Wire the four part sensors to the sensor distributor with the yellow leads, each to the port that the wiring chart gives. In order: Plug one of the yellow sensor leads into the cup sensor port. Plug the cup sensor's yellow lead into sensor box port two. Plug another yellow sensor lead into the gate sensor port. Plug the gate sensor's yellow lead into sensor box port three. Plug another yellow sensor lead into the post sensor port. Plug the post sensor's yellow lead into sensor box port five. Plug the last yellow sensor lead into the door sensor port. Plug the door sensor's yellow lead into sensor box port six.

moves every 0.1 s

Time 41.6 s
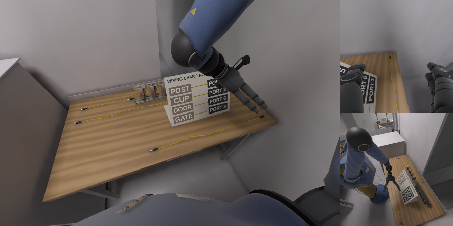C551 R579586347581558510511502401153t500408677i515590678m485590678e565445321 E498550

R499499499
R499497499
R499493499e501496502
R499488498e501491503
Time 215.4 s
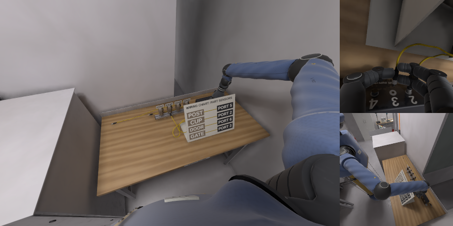C549 R593699441478597486412475460005t500485658i515511659m485512659e636564356 E485548

hold
R499498498
hold
hold
R498498500
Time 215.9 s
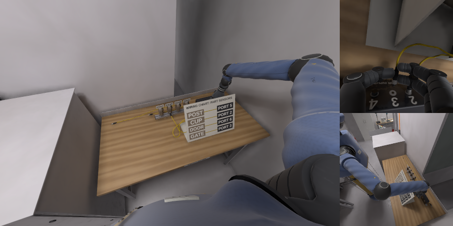C549 R593699441478597486412475460005t500485658i515511659m485512659e636564356 E485548

R497499502t500512493i500490495m500489495
R497499502t500513492i500489494
R497499502m500488494
R497499502t500513492
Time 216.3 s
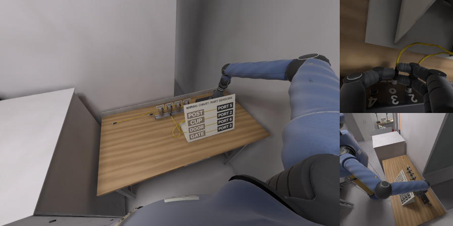C549 R592699442478597486412475460004t500485658i515510659m485512660e635564357 E485548

R497499503
R497499503
R497498503
R497498504
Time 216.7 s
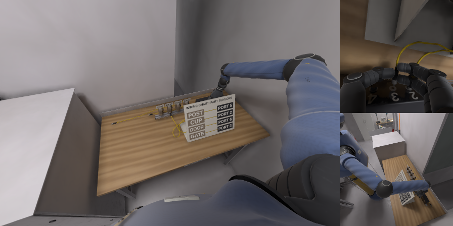C549 R591700444478597486412475460004t500485658i515510659m485512660e633565359 E485548

R498498504
R498498503
R499497502
hold
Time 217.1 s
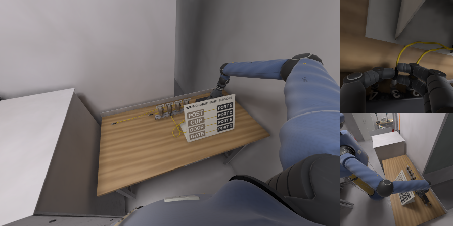C549 R591699446478597486412475460003t500485658i515510659m485512660e631565360 E485548

hold
hold
R498497501
R498496502
R498496503
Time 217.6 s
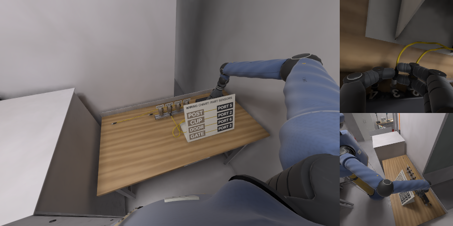C549 R591699446478597486412475460003t500485658i515510659m485512660e630565360 E485548

R497496503
R497496504
R497496505
R496496505
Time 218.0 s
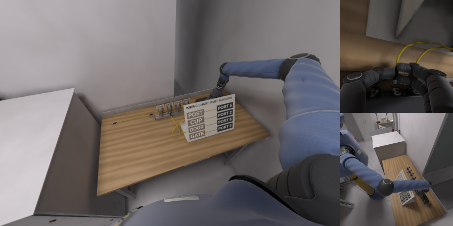C549 R591699447478597486412475460003t500486658i515510659m485512660e629565361 E485548

R495496506
R495496506
R496497505
hold
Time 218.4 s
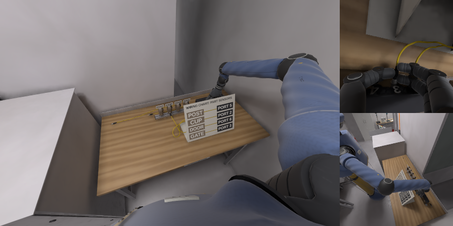C549 R590699448478597486412475461003t500486658i515511659m485512660e628565362 E485548

hold
R497497503
R498497500
R499497498
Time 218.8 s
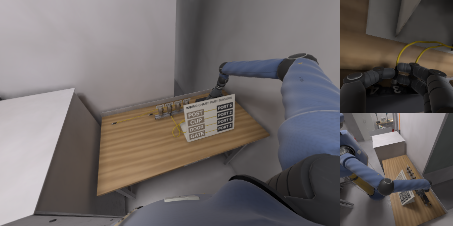C549 R590699448478597486412475461003t500485658i515510659m485512660e628565362 E485548

R499497496
R499497496
hold
hold
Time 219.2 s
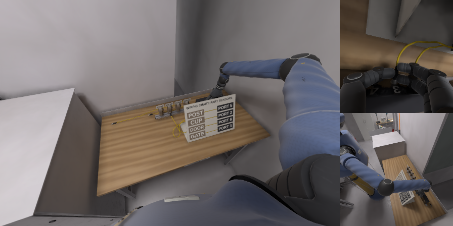C549 R591699447478597486412475460003t500485658i515510659m485511660e630565360 E485548

Rt500512493i500491495m500490494
Rt500504497i500498498m500498497
Rt500495499i500507500m500507499
Rt500492500i500510500m500510500
Rt500492501i500510501m500510501
